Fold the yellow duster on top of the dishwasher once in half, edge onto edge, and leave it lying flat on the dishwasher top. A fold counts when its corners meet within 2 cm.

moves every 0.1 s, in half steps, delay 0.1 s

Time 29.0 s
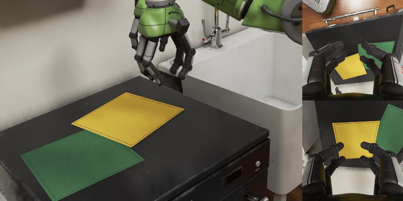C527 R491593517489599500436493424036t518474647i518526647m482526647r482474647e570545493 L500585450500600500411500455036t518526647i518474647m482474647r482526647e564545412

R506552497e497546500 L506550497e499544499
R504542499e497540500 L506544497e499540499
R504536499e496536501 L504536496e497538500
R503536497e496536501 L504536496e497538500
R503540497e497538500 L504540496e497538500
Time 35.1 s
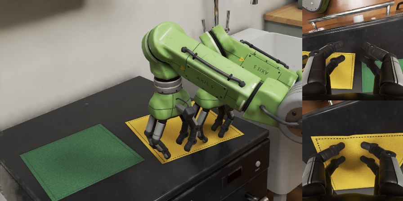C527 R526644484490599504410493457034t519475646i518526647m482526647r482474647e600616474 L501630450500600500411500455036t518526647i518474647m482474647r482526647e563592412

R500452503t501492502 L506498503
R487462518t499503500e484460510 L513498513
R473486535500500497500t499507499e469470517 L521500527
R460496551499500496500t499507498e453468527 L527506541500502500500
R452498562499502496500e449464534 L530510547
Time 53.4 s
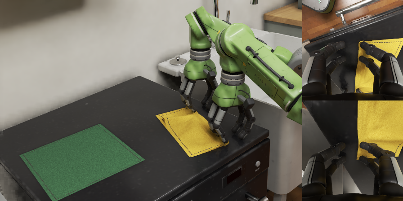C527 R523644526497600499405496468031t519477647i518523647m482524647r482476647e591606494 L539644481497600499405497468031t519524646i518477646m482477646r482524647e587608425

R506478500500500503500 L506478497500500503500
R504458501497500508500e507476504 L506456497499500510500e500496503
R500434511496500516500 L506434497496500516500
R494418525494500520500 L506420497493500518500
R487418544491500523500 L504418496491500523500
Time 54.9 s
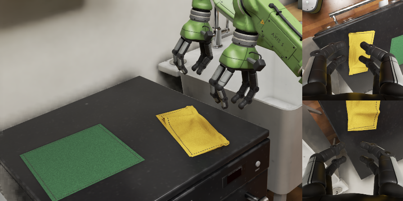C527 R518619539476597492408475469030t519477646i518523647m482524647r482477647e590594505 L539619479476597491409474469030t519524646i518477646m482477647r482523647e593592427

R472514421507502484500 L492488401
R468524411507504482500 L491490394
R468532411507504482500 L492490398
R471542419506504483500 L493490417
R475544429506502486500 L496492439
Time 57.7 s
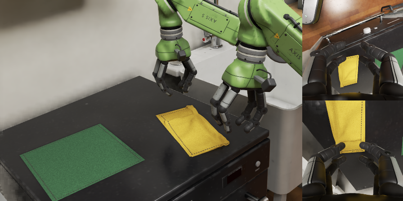C527 R506620513500600500404500472030t519477646i518523647m482523647r482477647e575584491 L535615446476597491408474469030t519524646i518477646m482477647r482523647e599590403

hold
R503496497
hold
hold
hold
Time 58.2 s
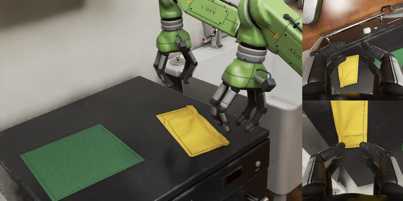C527 R507617517500600500404500472030t519477646i518523647m482523647r482477647e575580493 L535615446476597491408474469030t519524646i518477646m482477647r482523647e599590403

hold
hold
hold
hold
hold
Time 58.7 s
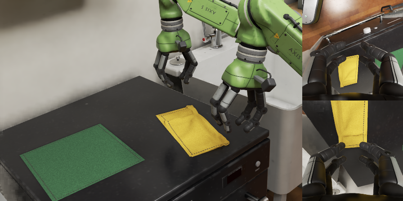C527 R507617517500600500404500472030t519477646i518523647m482523647r482477647e575580493 L535615446476597491408474469030t519524646i518477646m482477647r482523647e599590403

hold
hold
hold
hold
hold
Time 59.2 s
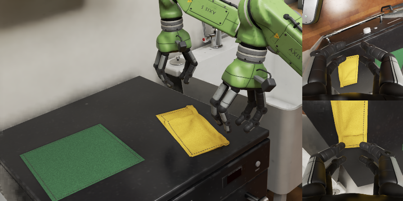C527 R507617517500600500404500472030t519477646i518523647m482523647r482477647e575580493 L535615446476597491408474469030t519524646i518477646m482477647r482523647e599590403

done
